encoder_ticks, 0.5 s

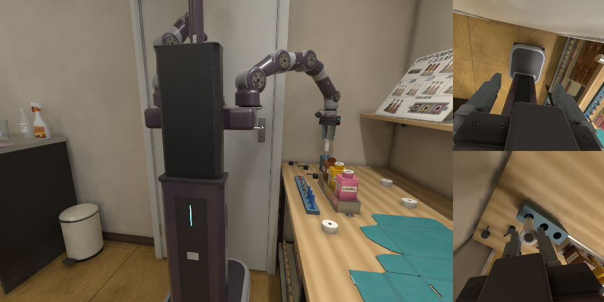R joints 52 58 13 62 0 46 -7, 380 -602 192, 0 -1 -100, -71 -71 0, 32. L joints -36 4 30 117 0 28 36, 294 19 300, 0 0 -100, 0 -100 0, 94. Torso joints 832. Base. Camera -862 -266 394, 96 19 -23, 19 -98 -1
2641,2710,2200,2748,2045,2575,1970,32,1641,2093,2394,3384,2049,2370,2454,94,832,0,0,2048

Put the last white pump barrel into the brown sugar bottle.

2675,2584,2228,2856,2046,2571,1936,20,1641,2092,2394,3385,2049,2369,2455,94,832,0,0,2048
